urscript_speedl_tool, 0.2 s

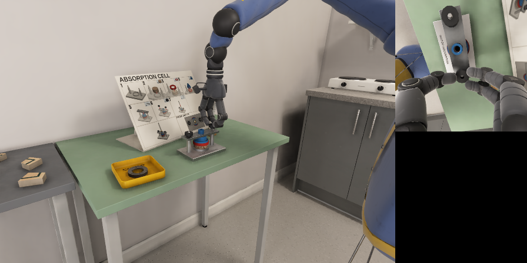R 61 267 842, 0 100 0, -41 0 91, 17, tips 0 -20 158, 15 20 160, -15 19 160. Base. Camera 359, 0 33 94, 100 -1 0

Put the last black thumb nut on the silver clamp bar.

speedl(in_tool([0.001, -0.001, 0.016, 0.00, 0.00, 0.00]), a=5)
rq_move(251)
set_thumb([0.000, 0.000, 0.000])
set_index([0.000, 0.000, 0.000])
set_middle([0.000, 0.000, 0.000])
set_base([0.000, 0.000, 0.00])
